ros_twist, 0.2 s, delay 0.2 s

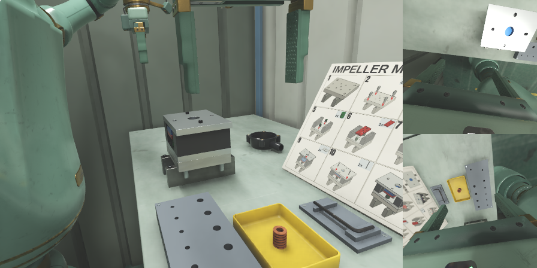R 389 -238 272, 0 0 -100, -100 0 0, 110. L 323 250 314, 0 0 -100, -9 -100 0, 109. Base. Camera 265 -479 287, 26 92 -27, 95 -29 -7

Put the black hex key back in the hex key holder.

finished: true
